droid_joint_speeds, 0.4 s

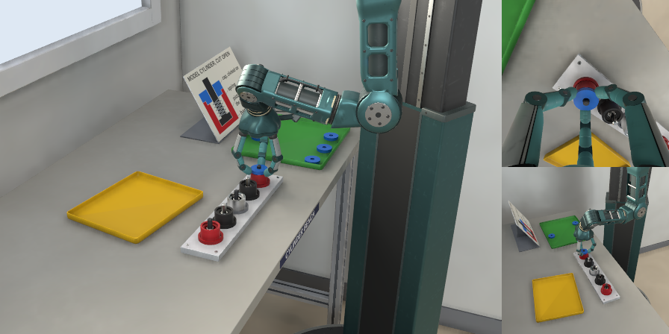R joints 50 -14 118 -41 -101 -99, 164 -209 874, 0 0 -100, 77 64 0, 32, tips 0 -23 151, 22 13 151, -21 12 151. Torso joints 781. Base. Camera 1043 892 1576, -55 -71 -45, -79 61 1

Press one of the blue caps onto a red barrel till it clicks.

[0.00, 0.01, -0.07, 0.01, 0.05, 0.04, 0.88, 0.000, 0.000, 0.000, 0.000, 0.000, 0.000, 0.000, 0.000, 0.000, -0.001, 0.000, 0.000, 0.000]
